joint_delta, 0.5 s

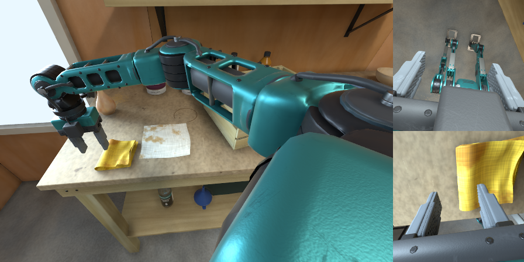R joints 87 22 -97 64 -89 84 83, 562 -143 58, -2 -2 -100, -65 -76 3, 54. L joints 118 37 -96 116 -65 90 -102, 355 107 245, 0 0 -100, 0 -100 0, 94. Torso joints 238. Camera 93 -65 439, 47 -58 -67, -77 -64 0

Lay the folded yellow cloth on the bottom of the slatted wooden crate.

R485525494530491482580500
